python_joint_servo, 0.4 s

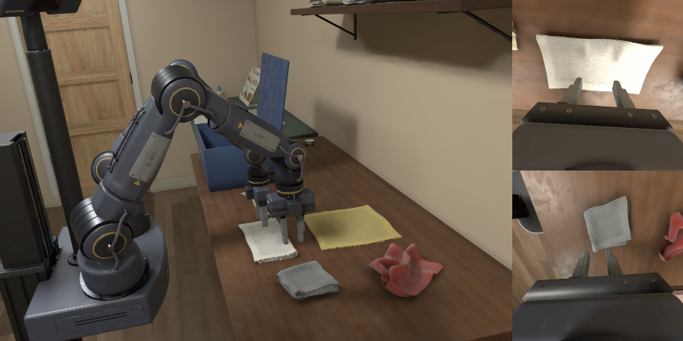R joints -18 38 -10 93 -17 54 -69, 500 -145 162, 0 0 -100, 100 -1 0, 30. L joints -12 45 -8 99 -23 42 24, 483 153 83, 0 1 -100, -1 -100 -1, 57. Torso joints 547. Base. Camera 231 -1137 711, 18 93 -33, 97 -21 -8
right.servo_j([-0.311, 0.669, -0.174, 1.616, -0.297, 0.944, -1.209])
right.gripper.move(0.030)
left.servo_j([-0.214, 0.780, -0.134, 1.720, -0.394, 0.728, 0.415])
left.gripper.move(0.057)
torso.move(0.547)
base.move(0.000, 0.000, 0.000)

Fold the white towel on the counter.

right.servo_j([-0.311, 0.668, -0.174, 1.616, -0.297, 0.946, -1.209])
left.servo_j([-0.172, 0.857, -0.119, 1.681, -0.410, 0.678, 0.420])
